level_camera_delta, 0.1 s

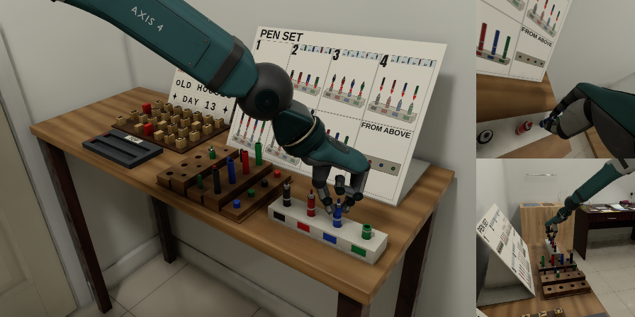R 136 389 526, 0 100 0, 100 0 4, 1, tips 16 35 124, 16 57 126, 7 45 63. Camera 1257, -3 48 87, 100 7 0

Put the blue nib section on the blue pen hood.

R500504500500500500499t502514495i502485495m500500500
